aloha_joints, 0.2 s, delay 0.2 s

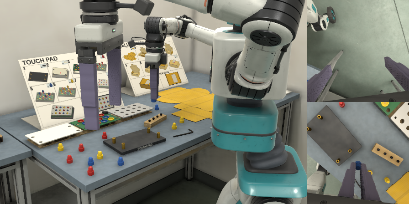R joints 102 41 -86 121 -76 96 -99, 357 -140 975, 0 0 -100, 0 -100 0, 12. L joints 8 122 6 91 123 -103 4, 335 497 1133, 0 0 -100, 0 100 0, 128. Torso joints 322. Base. Camera 122 1108 1354, 18 -94 -30, -98 -19 0
[0.147, 2.136, 0.100, 1.593, 2.150, -1.794, 0.074, 1.00, 1.784, 0.719, -1.500, 2.113, -1.326, 1.669, -1.725, 0.09, 0.322, 0.000, 0.000, 0.000]

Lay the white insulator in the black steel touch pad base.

[0.152, 2.133, 0.098, 1.594, 2.148, -1.793, 0.074, 1.00, 1.785, 0.715, -1.501, 2.110, -1.326, 1.671, -1.724, 0.00, 0.322, 0.015, -0.002, -0.224]
